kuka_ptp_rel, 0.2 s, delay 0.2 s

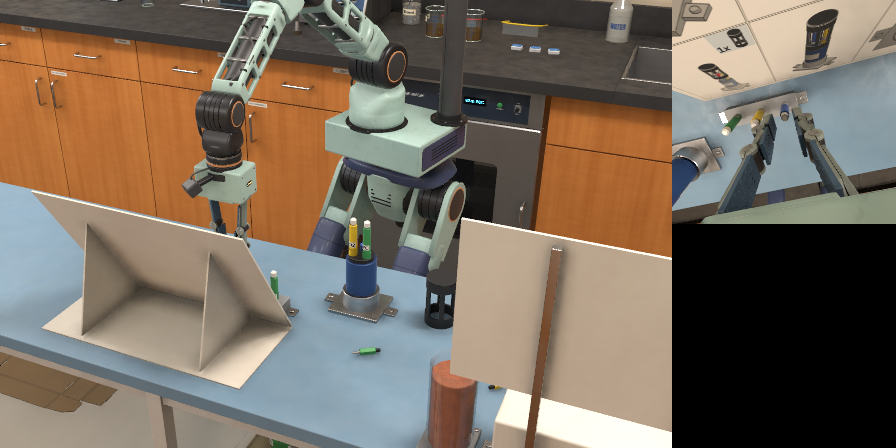R joints 2 46 14 77 -12 59 2, 618 73 905, 0 0 -100, 23 -97 0, 27. Torso joints 336. Camera 1574 1042 1691, -70 -53 -48, -60 80 -1

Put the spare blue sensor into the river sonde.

PTP_REL {A1 -0.06, A2 0.40, A3 -0.10, A4 0.12, A5 -0.07, A6 -0.52, A7 0.06}
